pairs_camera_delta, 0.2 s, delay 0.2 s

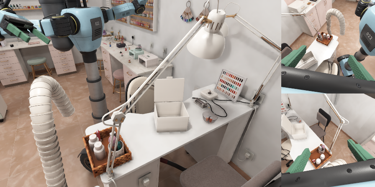R -385 -202 593, 79 60 8, -8 24 -97, 98. L -12 -631 1019, -34 90 -26, -74 -8 67, 110. Camera 773, -2 -85 -53

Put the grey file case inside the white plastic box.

R: position x=-21 y=+34 z=-15 rotation rx=+1.0 ry=+13.6 rz=+10.1 grip=-5 | L: position x=+0 y=+0 z=+0 rotation rx=-0.1 ry=+0.0 rz=+0.0
